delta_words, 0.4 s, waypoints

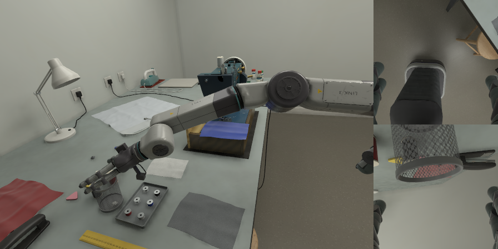R -319 393 518, -90 42 4, -10 -12 -99, 126, tips 0 -75 145, 12 74 147, -12 75 147. L 244 184 145, 0 100 0, -39 0 92, 126, tips 0 75 145, 12 -74 147, -12 -74 147. Camera 1290, -5 44 90, 99 11 0

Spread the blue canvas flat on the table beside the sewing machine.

R right 39 up 17 away 20 tipaway 1 cw 1 tipright 4 close 17t500513500i500488500m500488500 L right 0
